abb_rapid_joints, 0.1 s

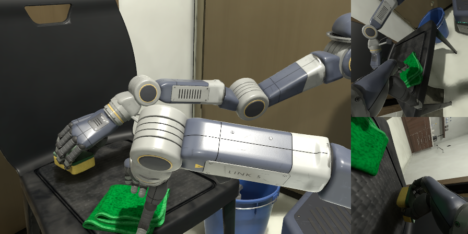R joints -7 73 -20 26 24 -42 -46, 812 -43 486, 52 -23 -82, 61 77 17, 43, tips 15 16 124, 21 74 125, 4 74 125, -12 71 122, -28 72 109. L joints 31 88 -77 43 115 -81 -91, 645 191 506, 26 -3 -97, 10 99 0, 96, tips 15 12 123, 21 -106 124, 4 -106 125, -13 -107 122, -28 -104 102. Torso joints 68. Camera 626 703 904, -7 -92 -38, -100 7 0
T_ROB_R: MoveAbsJ [-7.4,73.4,-20.0,26.4,23.7,-41.7,-45.9], vmax, fine, tool0;
T_ROB_R: g_MoveTo 42.6;
T_ROB_R: Set_thumb [15.3,16.1,124.3];
T_ROB_R: Set_index [21.1,73.8,124.9];
T_ROB_R: Set_middle [3.7,73.6,125.1];
T_ROB_R: Set_ring [-12.3,70.9,122.2];
T_ROB_R: Set_little [-27.7,71.9,109.5];
T_ROB_L: MoveAbsJ [31.2,87.5,-76.7,42.9,114.7,-80.7,-91.2], vmax, fine, tool0;
T_ROB_L: g_MoveTo 96.0;
T_ROB_L: Set_thumb [15.0,12.0,123.1];
T_ROB_L: Set_index [21.1,-105.7,124.2];
T_ROB_L: Set_middle [4.0,-106.2,125.3];
T_ROB_L: Set_ring [-12.5,-106.9,121.5];
T_ROB_L: Set_little [-28.1,-104.4,102.2];
Set_torso [68.1];

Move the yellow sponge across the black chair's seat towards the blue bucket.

T_ROB_R: MoveAbsJ [-7.4,73.5,-20.0,26.2,23.8,-41.7,-46.0], vmax, fine, tool0;
T_ROB_R: g_MoveTo 27.6;
T_ROB_R: Set_thumb [15.3,22.1,124.3];
T_ROB_R: Set_index [20.9,69.8,124.9];
T_ROB_R: Set_middle [3.7,70.2,125.1];
T_ROB_R: Set_ring [-12.3,66.9,121.2];
T_ROB_R: Set_little [-27.7,68.9,109.5];
